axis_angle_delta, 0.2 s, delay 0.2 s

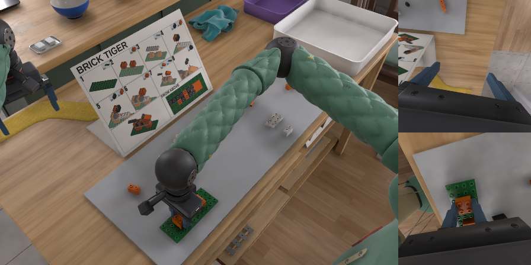R 495 194 33, 0 1 -100, 99 14 0, 31. L 820 367 266, 0 0 -100, 0 100 0, 110. Camera 126 427 829, 52 -42 -74, -64 -76 -2

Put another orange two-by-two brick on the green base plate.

right position: -0.3 0.2 -0.2; rotation: -0.75 0.66 -0.02 0.2; gripper: 1.8
left position: 0.0 0.0 0.0
